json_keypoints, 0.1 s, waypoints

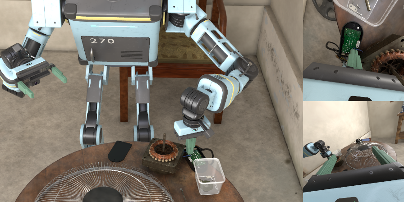R 508 -191 268, 75 66 -7, 66 -75 -4, 110. L 540 275 39, 0 0 -100, 35 -94 0, 0. Camera 1764 114 1135, -81 2 -59, 0 100 3
{"right": {"points": [418.4, -270.8, 276.0, 465.1, -142.7, 270.2, 550.9, -240.2, 265.1]}, "left": {"points": [539.2, 274.8, 158.9, 543.0, 265.2, 38.9, 536.1, 284.0, 38.8]}}

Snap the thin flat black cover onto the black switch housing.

{"right": {"points": [418.4, -270.7, 276.0, 465.1, -142.6, 270.1, 551.0, -240.0, 265.1]}, "left": {"points": [539.4, 276.1, 156.5, 543.1, 266.5, 36.6, 536.2, 285.3, 36.5]}}
